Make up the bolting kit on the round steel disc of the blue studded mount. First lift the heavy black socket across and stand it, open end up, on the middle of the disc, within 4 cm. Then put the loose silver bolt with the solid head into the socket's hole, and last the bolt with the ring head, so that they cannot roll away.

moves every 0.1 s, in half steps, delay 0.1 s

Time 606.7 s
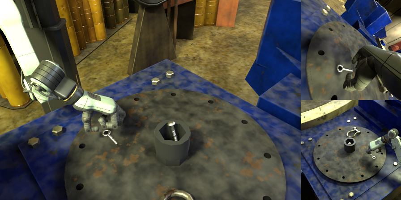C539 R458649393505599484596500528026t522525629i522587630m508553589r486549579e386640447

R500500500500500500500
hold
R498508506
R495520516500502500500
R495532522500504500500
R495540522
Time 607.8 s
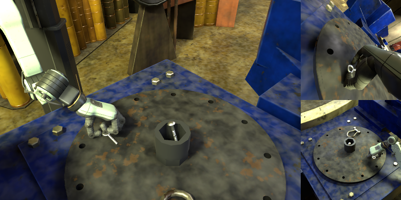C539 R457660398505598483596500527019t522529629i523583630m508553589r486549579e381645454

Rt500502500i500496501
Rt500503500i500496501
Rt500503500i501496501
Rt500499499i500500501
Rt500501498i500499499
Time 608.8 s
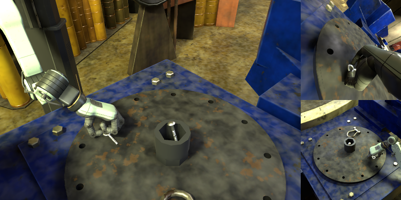C539 R457660398505598483596500527012t522534628i523578630m508553585r486549576e381645454

R498474500i501496499r500501497
R500456500t500503499i501494498m500500498
R500454500t500504499m500500497r500501498
R500464500i501493497r500501497
R500478500t500505498i501493497m500500497
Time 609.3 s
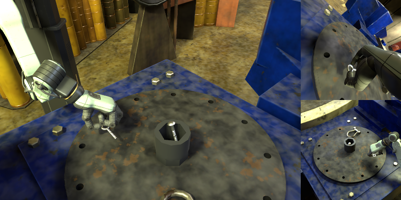C539 R457652398505598483596500527012t522534629i523577631m508553580r486550572e383643451

hold
Rm500501498r500501498
hold
hold
R504492498504504500500
R510480495508508501500
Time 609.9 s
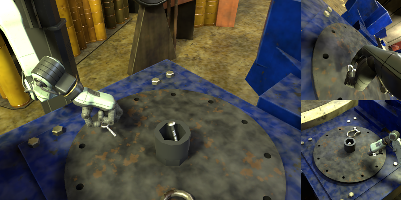C539 R457650398504599484597500526013t522534629i523577631m508554577r486551568e384643450

R521466491512514501500
R529450490518520501500
R535440488522522501500
R539436487524524502500
R541442485524526502500
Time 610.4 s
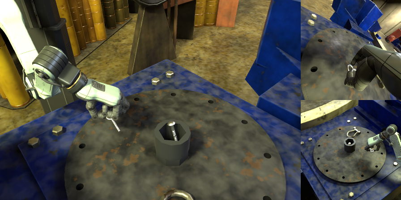C539 R464637396502600499600498510013t522534629i523577631m508554577r486551568e391635442

R541450485524526502500
R543460485524526502500
R545470483522526499500
R545478483522526499500
R545480483524526502500
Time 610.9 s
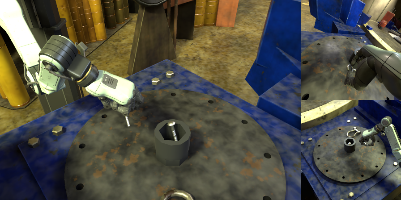C539 R476626392502597523599501484013t522534629i523577631m508554577r486551568e400623433

R545480483524526502500
R545482483522526499500
R545484485522526499500
R545484485522526499500
R545484483522526501500
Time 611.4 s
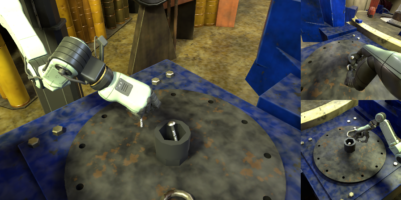C539 R489620389509589544592510462013t522534629i523577631m508554577r486551568e406612428

R545484483522526501500
R545484485522528499500
R545484485522528499500
R545484485524526502500
R543484485524526502500
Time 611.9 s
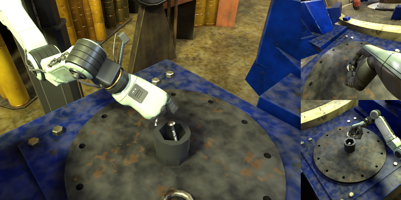C539 R503615385520577560579523444013t522534629i523577631m508554577r486551568e412602425

R547496483520526499500
R551516483518524499500
R541534487514518501500
R525548488506510500500
R509552489502506498500
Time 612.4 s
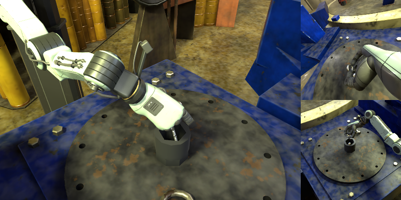C539 R516618381532566569567536435013t522534629i523577631m508554577r486551568e417590423

R499550490
R493544489
R495540492498500500500i501492496m500500499
R496528496
hold
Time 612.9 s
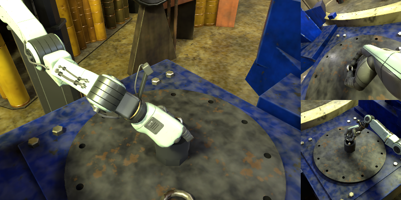C539 R515630379533565569566536434013t522534629i523577631m508554576r486551568e416591422

hold
Rt500505499i501493497
R500504500t500502499i500496498
Rt500500499i500501500
Rt500499500
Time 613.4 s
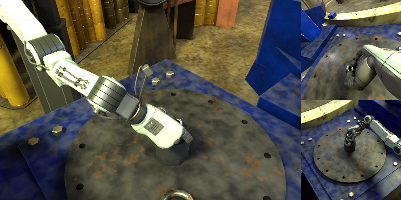C539 R515631379533566568566535434013t522533629i523577631m508554576r486551567e416591422

Rt500499500i500501500
Rt500498500i500501500
Rt500498500i500502500
Rt500495500i499506500m500500501r500500502
Rt500495500i499507500m500499506r500498506
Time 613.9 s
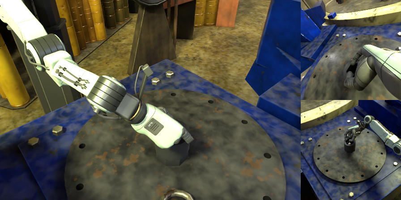C539 R515631379533566568566535434016t522531629i523579631m508554576r486551567e416592422

Rm500498509
Rm500498509r500498512
Rm500500507r500499511
Rr500501510
Rm500501503r500502508
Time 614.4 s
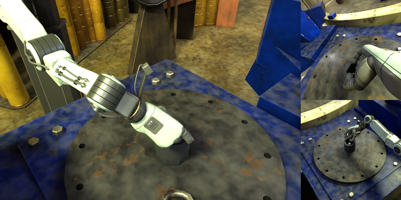C539 R515630379533566567566535433023t522527629i522586631m508552587r487546579e416592422

Rr500503506
Rr500503505
Rr500502504
Rr500502503
hold
Rr500502502
R500502500r500502501
R500486500r500502500
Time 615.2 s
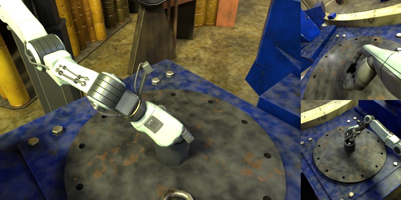C539 R515630379533567567566534433023t522527629i522586631m508552590r487547584e416592423

R494462494t500497500i500504500r500502499
R481434485t498493505i499507505r500501496
R462428471t496491510i498506508r500499496
R445438456t496490514i497509514
R436450446t499491514i498510514
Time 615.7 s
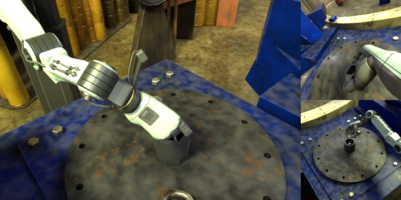C539 R511618376533566568566535434033t520520634i521592636m508553590r487549581e414589420

R434454443t503490510i500508509
R436456446t502490505i501510504
R439456450t502488501i500511501
R451464461t502488500i500512500
R464476471t500488500i500511500
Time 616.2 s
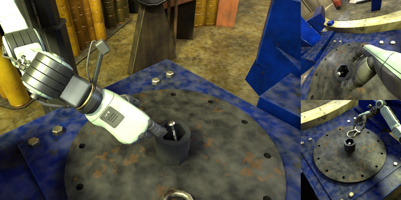C539 R493605360533565568566535434058t521504649i520610650m508553590r487548580e406580410

R481488483t498489499i500508500
R492496493t498492498i500507498
hold
hold
hold
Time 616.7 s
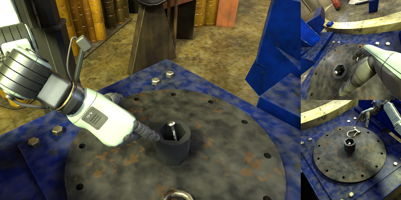C539 R488601356533565568566535434081t520488648i519623649m508553590r487548580e403576407

hold
hold
hold
hold
hold
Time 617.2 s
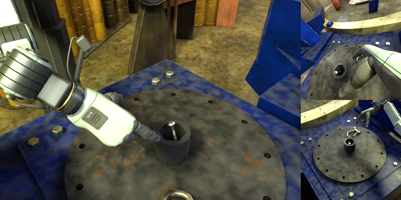C539 R488601356533565568566535434082t520487647i519625648m508553590r487548580e403576407

hold
hold
hold
hold
hold
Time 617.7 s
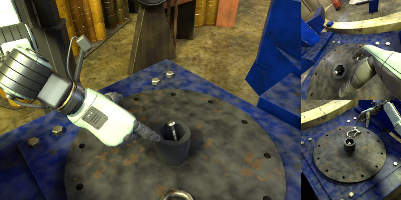C539 R488601356533565568566535434082t520487647i519625648m508553590r487548580e403576407

done
